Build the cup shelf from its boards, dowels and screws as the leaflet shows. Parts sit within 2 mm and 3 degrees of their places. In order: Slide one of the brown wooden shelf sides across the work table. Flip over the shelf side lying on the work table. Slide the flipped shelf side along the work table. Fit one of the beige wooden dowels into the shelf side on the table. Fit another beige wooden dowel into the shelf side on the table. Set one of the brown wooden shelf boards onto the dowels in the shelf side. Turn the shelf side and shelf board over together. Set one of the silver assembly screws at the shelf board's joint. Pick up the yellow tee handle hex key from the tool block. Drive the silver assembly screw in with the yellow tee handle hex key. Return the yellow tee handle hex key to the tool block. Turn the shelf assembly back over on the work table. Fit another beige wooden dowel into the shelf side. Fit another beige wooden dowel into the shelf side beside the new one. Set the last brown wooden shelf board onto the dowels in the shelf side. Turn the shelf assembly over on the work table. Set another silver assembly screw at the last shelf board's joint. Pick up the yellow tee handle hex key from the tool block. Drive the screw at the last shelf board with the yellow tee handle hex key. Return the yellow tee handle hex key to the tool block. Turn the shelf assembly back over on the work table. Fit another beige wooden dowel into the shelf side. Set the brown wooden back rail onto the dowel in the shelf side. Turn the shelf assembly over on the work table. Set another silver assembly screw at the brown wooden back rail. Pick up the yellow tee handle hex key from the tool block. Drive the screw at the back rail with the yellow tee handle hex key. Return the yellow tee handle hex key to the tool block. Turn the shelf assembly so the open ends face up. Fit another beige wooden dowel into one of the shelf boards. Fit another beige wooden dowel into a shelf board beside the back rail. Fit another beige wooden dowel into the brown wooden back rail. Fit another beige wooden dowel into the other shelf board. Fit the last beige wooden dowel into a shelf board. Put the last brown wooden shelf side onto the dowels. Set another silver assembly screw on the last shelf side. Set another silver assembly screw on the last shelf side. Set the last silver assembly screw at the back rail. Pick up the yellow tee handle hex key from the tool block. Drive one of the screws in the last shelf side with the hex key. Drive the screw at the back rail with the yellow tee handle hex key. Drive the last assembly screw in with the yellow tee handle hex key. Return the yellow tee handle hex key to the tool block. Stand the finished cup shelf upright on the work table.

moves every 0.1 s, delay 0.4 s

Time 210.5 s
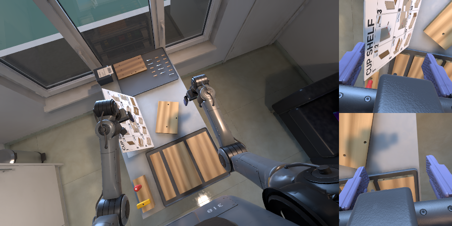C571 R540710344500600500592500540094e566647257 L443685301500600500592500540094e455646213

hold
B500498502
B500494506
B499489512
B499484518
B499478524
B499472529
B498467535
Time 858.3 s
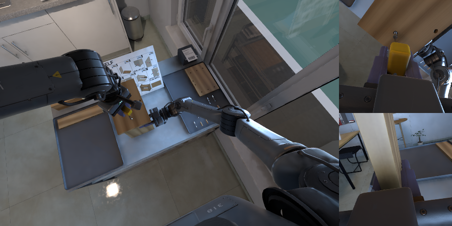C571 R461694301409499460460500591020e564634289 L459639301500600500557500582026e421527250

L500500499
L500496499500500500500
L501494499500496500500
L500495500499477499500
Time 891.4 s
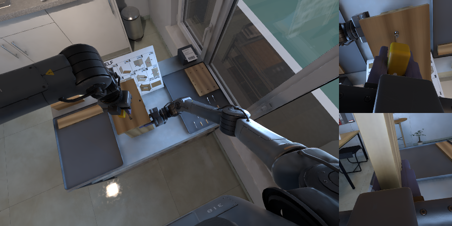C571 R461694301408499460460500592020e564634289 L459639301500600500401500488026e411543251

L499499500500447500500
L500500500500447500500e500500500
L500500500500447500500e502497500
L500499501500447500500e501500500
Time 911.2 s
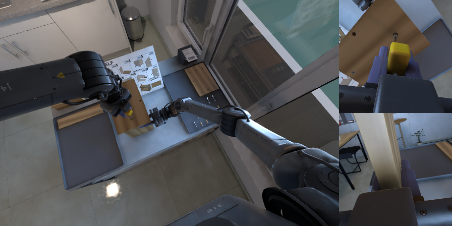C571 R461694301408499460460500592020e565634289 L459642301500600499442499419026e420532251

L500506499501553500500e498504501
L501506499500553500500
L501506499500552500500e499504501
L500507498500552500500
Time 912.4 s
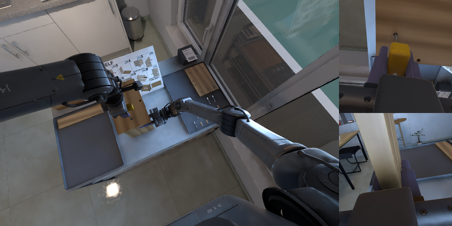C571 R461694301408500460460500592020e565634289 L459642301500600500478500597026e420530251

L500507499500513500500
hold
hold
hold
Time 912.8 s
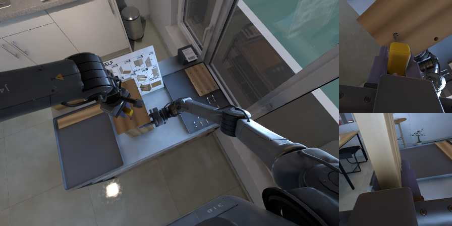C571 R461694301408500460460500592020e565634289 L459642301500600500549499587026e420530251

hold
L501504499500501501500
L501501499500499501500
L500497499
L499494499500496499500
L499495499500477500500
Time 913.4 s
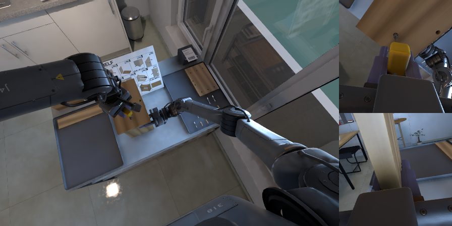C571 R461694301408500460460500592020e565634289 L459642301501600500557499582026e420530251

L500499500499458500500
L500500501500449500500
L500500501500447500500
L501500500500448500500
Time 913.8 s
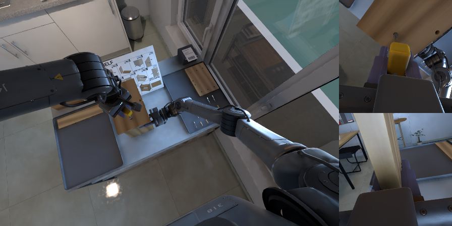C571 R461694301408500460460500592020e565634289 L459640300500600501554499584026e420529250

L501500500500448500500e494510501
L501500500500447500500
L500500500500447500500
L500501500500447500500
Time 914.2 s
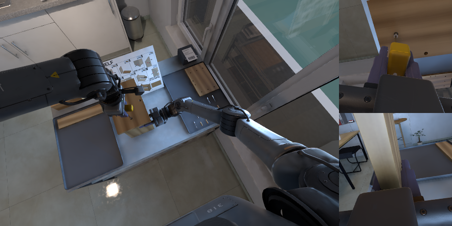C571 R461694301408500460460500592020e565634289 L459640300500600500484500599026e416535251

L500500501500447500500
L500499501500448500500e497509501
L500500501500448500500
L499500500500447500500e500501501
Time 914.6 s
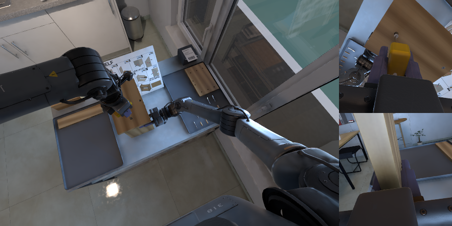C571 R461694301408500460460500592020e564634289 L459640300500600500417500556026e413540251

L499500500500447500500
L500500501500447500500e502499500
L500501500499447500500e503497500
L500499500500447500500
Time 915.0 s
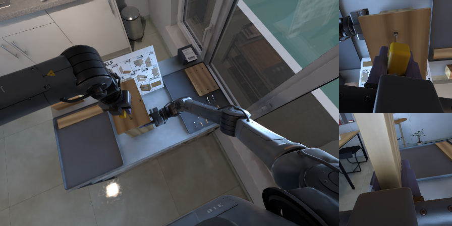C571 R461694301408500460460500592020e564634289 L459640301500600500402500479026e411545251

L499499501500447500500e500499500
L499501500499448500500
L499499501500448500500e501498500
L499500500500447500500e501497500
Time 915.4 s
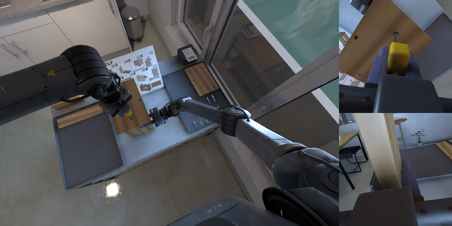C571 R461693301408499460460500592020e565634289 L459640301500600500449500414026e411544251

L500499500500447500500
L500500500500447500500e500500500
L499500500500447500500e501497500
L500499500500447500500e499501500
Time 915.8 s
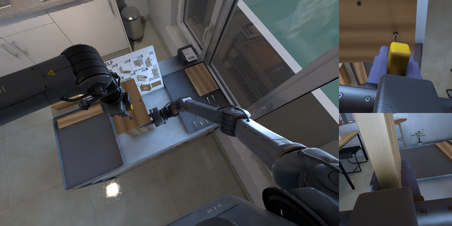C571 R461694301408499460460500592020e565634289 L459640301501600500527500404026e411545251

L500500499500451500500e500499500
L499500499500470500500
L499500500500490500500
hold
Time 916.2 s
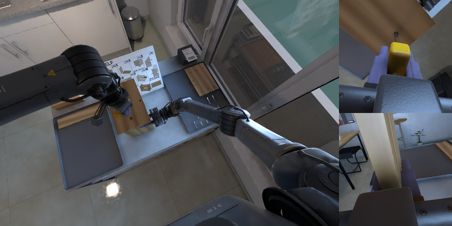C571 R461694301408499460460500592020e564634289 L459640301500600500589500454026e411545251

hold
L500500501500499500500
L501500501500497500500
L501501501
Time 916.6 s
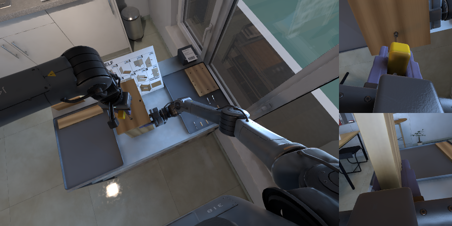C571 R459690300408499460460500592020e561629287 L457636299500600500600500499026e408541250

L500502500
L500503500
L500503500
L500503500
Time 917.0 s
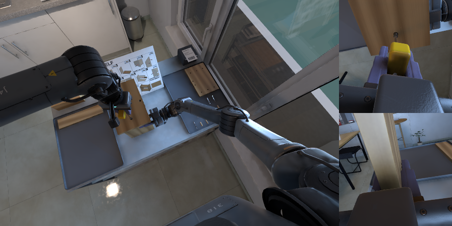C571 R459690300408499460460500592020e561629287 L457636300500600500600500502026e408541251

L500503500
hold
hold
hold
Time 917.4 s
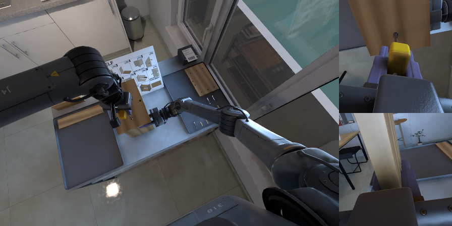C571 R459690300408499460460500592020e561629287 L457637300500600500600500502026e408542251

L500504500
L500505501500503500500
L501506501500521500500e503496500
L501506501501540499500
L501506500501549499500e504491500
L501506500501550500500
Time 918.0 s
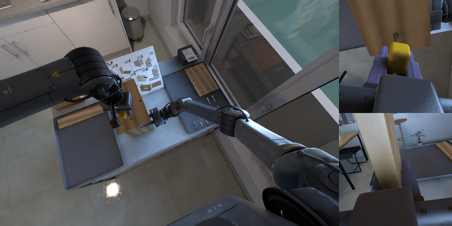C571 R459690300408499460460500592020e561629287 L457638300500600500600500501026e408542251

L501506500501539500500
L501506500501527499500
L501506500501521499500
L501506500501520500500e503496500
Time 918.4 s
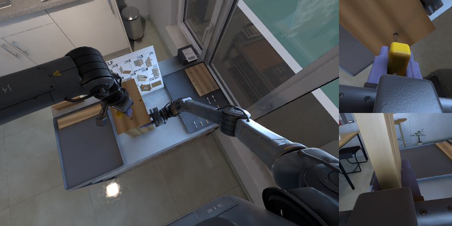C571 R461694301408499460460500592020e564634289 L459642301500600499585499448026e413543252

L501506500502520500500
L501506500502520500500
L501506500501519499500
L501506500501519499500
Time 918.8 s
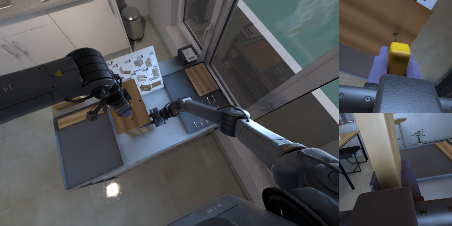C571 R459690300408499461461500592020e562629287 L457638300500600499560499420026e412536251

L501506500501520499500
L501506500501520500500
L501506500501520500500e504496501
L500506500501522499500
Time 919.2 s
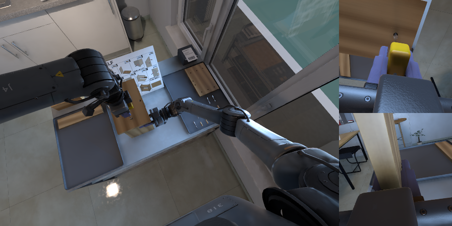C571 R461694301408500460460500592020e565634289 L459642301500600499539499408026e415538252

L501506500501534499500
L501506500501546500500e508491500
L501506500501552500500
L501506500501553499500e504496500
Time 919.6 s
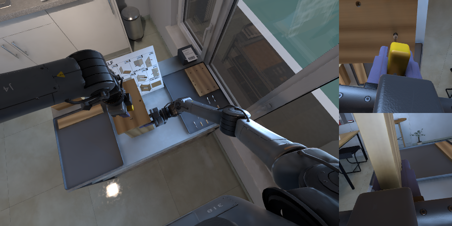C571 R461694301408500460460500592020e565634289 L459642301500600499514499401026e417536252

L501506499501553499500
L502506499502554499500e499502501
L501506499501553499500e497504501
L501506500501553499500e498504501
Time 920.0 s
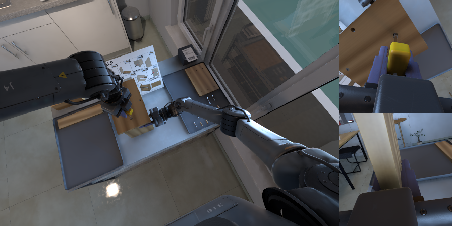C571 R461694301408500460460500592020e565634289 L459642301500600498451499413026e420532252

L501506500501553499500e499503500
L501506500501553499500e498504501
L501506500501553499500e499503501
L501506500501554499500e498503501
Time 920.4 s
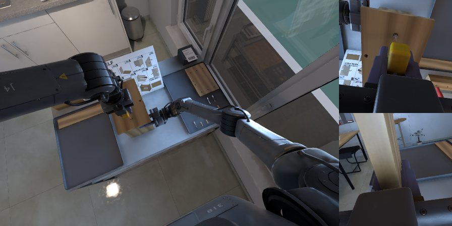C571 R461694301408500460460500592020e565634289 L459642301499600499404499471026e420531252

L501506500501554499500e499503501
L501506500501553499500e498503501
L501506500501553499500e499503501
L501506500501553499500e499504501
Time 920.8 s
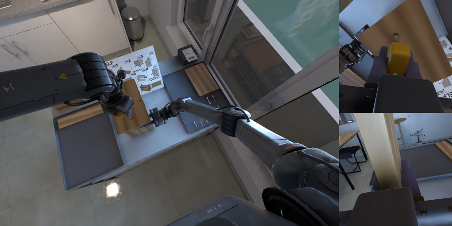C571 R461694301408500460460500592020e565634289 L459642301499600499411500545026e420531252

L501506500500553499500e500503501
L501506500500553499500e499504501
L501506499501554499500e499503501
L501506499501550499500
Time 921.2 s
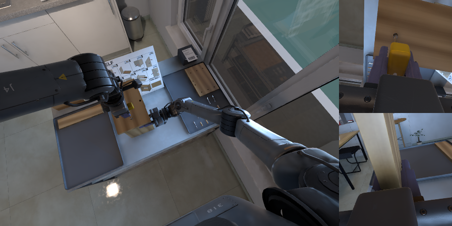C571 R459690300408500461461500592020e562629287 L457638300499600500468500595026e418527251

L501506499500532500500
L502506499500513500500
hold
L501506499
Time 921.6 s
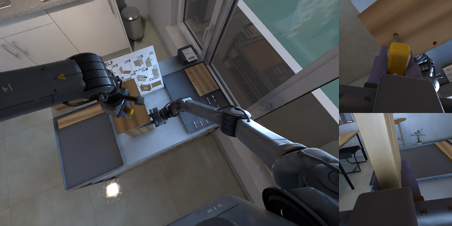C571 R461694301408500461461500592020e565634289 L459642301500600500542500591026e420531251

hold
L501503499500502499500
L501500499500500499500
L501497499500500500500
L501495499500496500500
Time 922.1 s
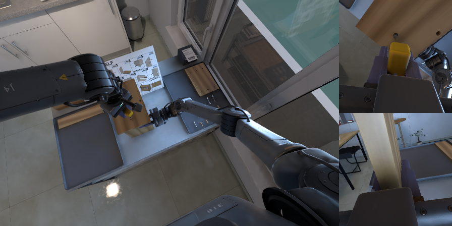C571 R461694301408500461461500592020e565634289 L459642301500600500556500583026e421530251

L501496500500477499500
L500499500500458499500
L500500501500449500500
L500500501500447500500
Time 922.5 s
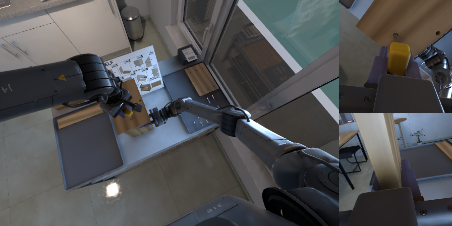C571 R461694301408500460460500592020e565634289 L459642301499600501555500584026e421530251

L500500500500448500500
L500500500500448500500
L500500500500447500500e494510501
L501500500500447500500
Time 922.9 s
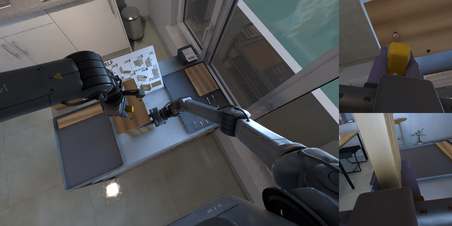C571 R461694301408500460460500592020e564634289 L459641301500600500494500600026e417533251

L501500501500448500500
L500500501500447500500
L500500501500447500500
L500500500500448500500e497510501
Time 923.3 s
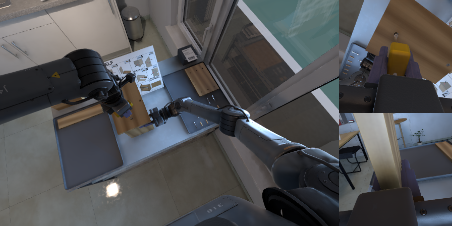C571 R461694301408500460460500592020e564634289 L459641301500600500423500564026e414539251

L500500500500447500500e500502500
L500500500500447500500e501498500
L499500500499448500500e501500501
L499499501500447500500e501498500
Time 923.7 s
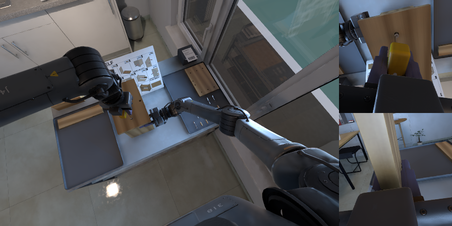C571 R459690300408500460460500592020e562629287 L457637300500600500401500489026e409541251

L500499501500447500500
L500499500500448500500e500501500
L499500500500447500500e501497500
L500500500500447500500e500500500
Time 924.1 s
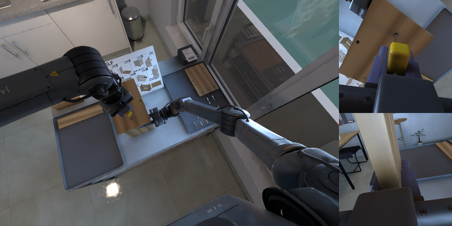C571 R459690300408499460460500592020e562629287 L457637300500600500440500420026e409541251

L500500500500447500500e501499500
L500500500499447500500e500501500
L500499501500448500500e501498500
L499500500500448500500e500499500
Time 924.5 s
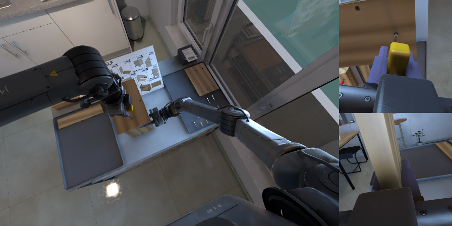C571 R461694301408499460460500592020e564634289 L459641301500600500518500402026e411546252

L499500500500447500500
L500500500500450500500e497505500
L500500500500470500500
L500499500500490500500
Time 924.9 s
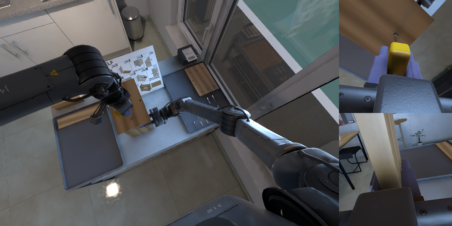C571 R461694301408499460460500592020e564634289 L459641301500600500584500445026e411545252

hold
hold
hold
hold
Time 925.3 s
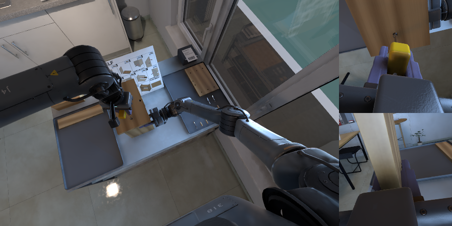C571 R459690300408499460460500592020e562629287 L457637300500600500600500499026e408542251

hold
hold
hold
hold
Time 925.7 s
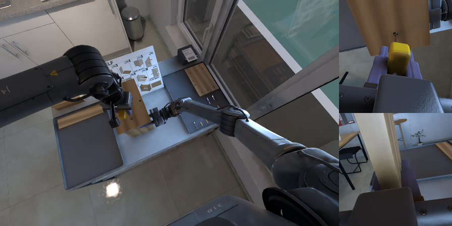C571 R459689300408499460460500592020e561629287 L457636300500600500600500500026e408543251

hold
hold
hold
hold
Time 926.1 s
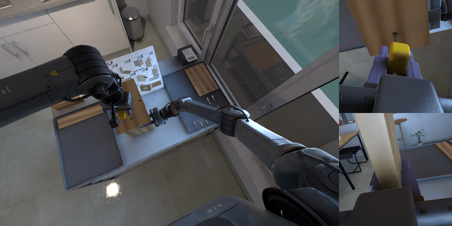C571 R459690300408499460460500592020e562629287 L457636300500600500600500499026e408543251

L499500500500501500500
L498501500500502500500
L498502500500502500500
L499502501
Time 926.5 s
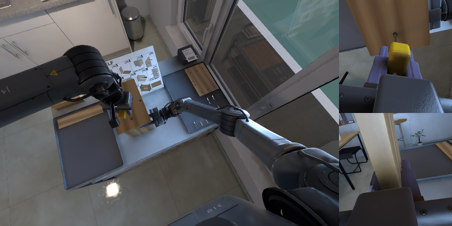C571 R459690300408499460460500592020e562629287 L457636300500600500600500499026e408543251

L500503501
L500503501
L499503500
L499502500
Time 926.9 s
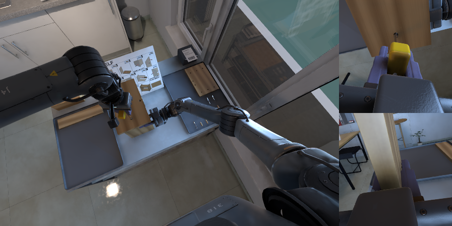C571 R459690300408499460460500592020e562629287 L457637300500600500600500497026e408543251

L499503500
hold
hold
hold
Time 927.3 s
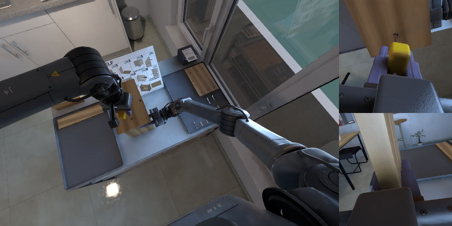C571 R459690300408499460460500592020e561629287 L457638300501600500600499497026e408544251

hold
L499504500
L499505500501504500500
L500506500501523500500e503495500
L500506500501542501500
L500506500501553501500
L500506500501554500500e505490501
L500506500501542500500
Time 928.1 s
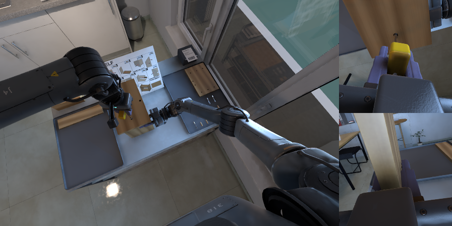C571 R459690300408499461461500592020e561629287 L457638300501600500600499490026e408544251

L500506500501528501500
L500506500501522501500
L500506499502521500500
L500506499502521500500
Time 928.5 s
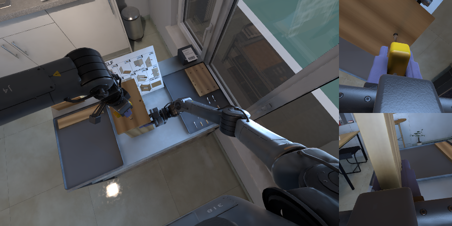C571 R461694301408499460460500592020e564634289 L459643301501600499570499429026e413543252

L501506500501521500500e504496500
L501506500501521500500
L501506500501521500500
L501506500501521500500
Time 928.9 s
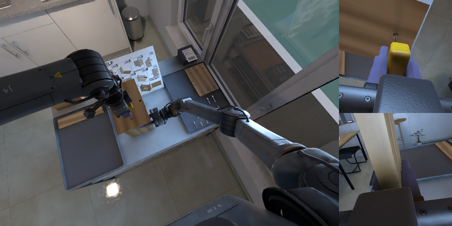C571 R459690300408500461461500592020e562629287 L457638300501600500546499411026e411537251

L501506500501521500500
L501506499501521500500
L501506499501524500500
L501506500501537500500e506492500
